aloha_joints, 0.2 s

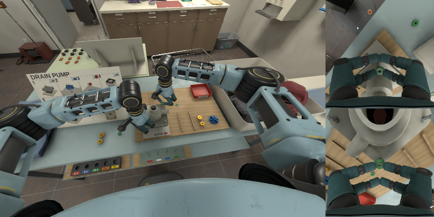R joints 84 26 -90 88 84 -87 17, 498 -78 114, 0 0 -100, 71 71 0, 11, tips 19 -13 108, 19 13 108, -19 6 108, -19 -6 108. L joints 75 31 -84 117 77 -94 -50, 369 53 115, 0 0 -100, 71 71 0, 0, tips 19 5 108, 19 -7 108, -19 -13 107, -19 14 107. Torso joints 713. Base. Head -9 54. Camera 126 -11 583, 57 -9 -82, -15 -99 0
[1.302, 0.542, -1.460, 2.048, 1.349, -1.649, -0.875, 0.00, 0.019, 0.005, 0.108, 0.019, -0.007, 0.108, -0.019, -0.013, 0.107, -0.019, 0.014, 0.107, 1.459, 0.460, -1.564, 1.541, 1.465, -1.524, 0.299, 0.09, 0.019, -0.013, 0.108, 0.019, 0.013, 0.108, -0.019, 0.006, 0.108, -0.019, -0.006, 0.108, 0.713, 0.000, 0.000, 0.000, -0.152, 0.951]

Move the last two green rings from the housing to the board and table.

[1.312, 0.554, -1.440, 2.065, 1.370, -1.667, -0.829, 0.00, 0.019, 0.004, 0.107, 0.019, -0.004, 0.107, -0.019, -0.012, 0.107, -0.019, 0.012, 0.107, 1.475, 0.479, -1.552, 1.551, 1.480, -1.542, 0.255, 0.00, 0.019, -0.012, 0.108, 0.019, 0.010, 0.106, -0.019, 0.004, 0.107, -0.019, -0.003, 0.107, 0.713, 0.000, 0.000, 0.000, -0.152, 0.950]
